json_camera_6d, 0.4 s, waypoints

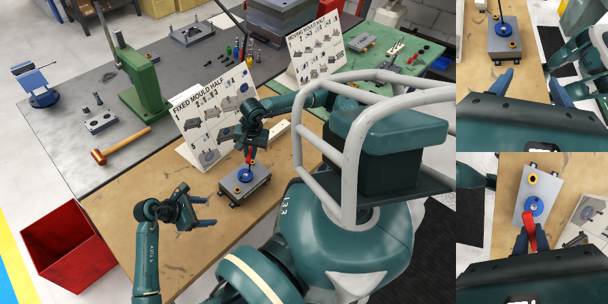R 79 8 989, 3 63 78, -96 -20 20, 15. L -65 190 891, 72 15 67, 40 70 -59, 73. Base. Camera 948, -3 -63 -77
{"right": {"position": [0.079, 0.008, 0.989], "rotation": [-0.282, 0.750, -0.599, -0.959, -0.203, 0.198], "gripper": 0.015}, "left": {"position": [-0.065, 0.190, 0.891], "rotation": [0.560, -0.697, -0.449, 0.401, 0.702, -0.589], "gripper": 0.073}, "base": [0.000, 0.000, 0.000]}

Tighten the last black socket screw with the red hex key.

{"right": {"position": [0.079, 0.011, 0.992], "rotation": [-0.721, 0.552, -0.419, -0.692, -0.548, 0.470], "gripper": 0.008}, "left": {"position": [-0.066, 0.190, 0.892], "rotation": [0.560, -0.697, -0.448, 0.401, 0.701, -0.590], "gripper": 0.073}, "base": [0.000, 0.000, 0.000]}
